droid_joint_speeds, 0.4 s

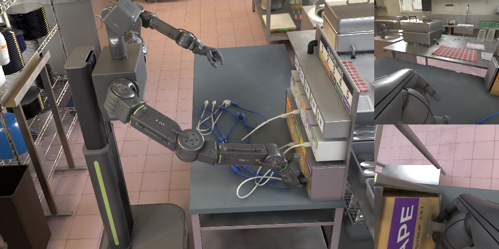R joints 61 33 -63 42 72 -44 127, 733 -313 57, 71 58 -40, 0 -57 -82, 0, tips 6 37 101, 12 58 106, 5 38 53, -8 36 47, -18 35 43. L joints 36 107 -52 135 38 -33 122, 445 354 229, 42 -50 -76, -77 -64 0, 17, tips 13 -19 104, 13 -60 105, 5 -37 62, -8 -34 56, -18 -33 50. Torso joints 720. Base. Camera 410 -1585 1178, -6 83 -55, 100 2 -9

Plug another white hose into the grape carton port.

[-0.08, 0.15, -0.02, 0.29, -0.09, 0.00, 0.19, 1.00, 0.000, 0.000, 0.000, 0.000, 0.000, 0.000, 0.000, 0.000, 0.000, 0.000, 0.000, 0.000, 0.000, 0.000, 0.000, 0.01, 0.02, -0.02, 0.02, -0.02, 0.01, 0.02, 0.79, 0.000, 0.000, 0.000, 0.000, 0.000, 0.000, 0.000, 0.000, 0.000, 0.000, 0.000, 0.000, 0.000, 0.000, 0.000, 0.000, 0.000, 0.000, 0.000]
